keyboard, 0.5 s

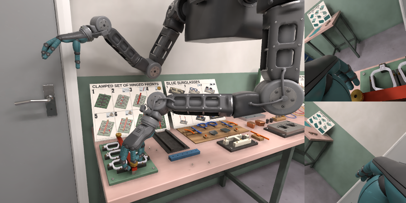R -351 33 666, -30 94 -15, -74 -33 -58, 96, tips 15 -12 123, 21 106 124, 4 106 125, -13 107 122. L -56 363 501, 0 100 0, 70 0 72, 42, tips 15 -18 124, 24 -75 125, 7 -75 125, -10 -40 66. Base. Camera 422, 1 27 96, 100 -3 0

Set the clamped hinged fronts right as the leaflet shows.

L> x27 thumb 0 -14 0 index 0 15 0 middle 0 14 0
